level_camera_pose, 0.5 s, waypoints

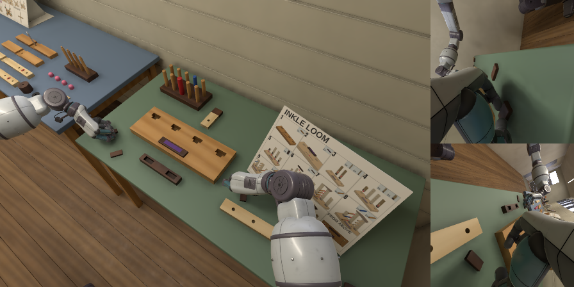R 81 778 388, 8 87 49, -98 -1 19, 25, tips 24 26 133, 25 90 135, 9 55 92. L -479 847 692, 61 71 35, -50 0 87, 8, tips 24 -37 134, 27 -75 136, 9 -56 78. Base. Camera 1637, -2 81 59, 100 3 0
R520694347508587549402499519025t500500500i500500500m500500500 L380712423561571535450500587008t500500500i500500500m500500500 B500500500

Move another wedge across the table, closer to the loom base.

Rm500499500 L380712423561571535450500587015t501507500i500493500m500500502
